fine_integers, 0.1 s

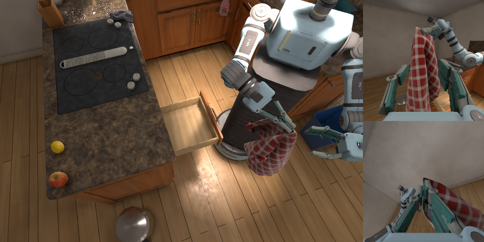R 556 12 1434, 33 93 -17, 68 -36 -63, 2. L 519 133 1346, 31 -95 0, -95 -31 0, 70. Camera 923 -159 1970, -39 -20 -90, -45 89 0
55646,1187,143355,-17676,-4769,-8801,218,51948,13287,134590,14311,-10461,14390,6965

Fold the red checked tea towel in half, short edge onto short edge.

55608,1201,143383,-17667,-4771,-8805,0,51917,13302,134606,14307,-10462,14392,6966
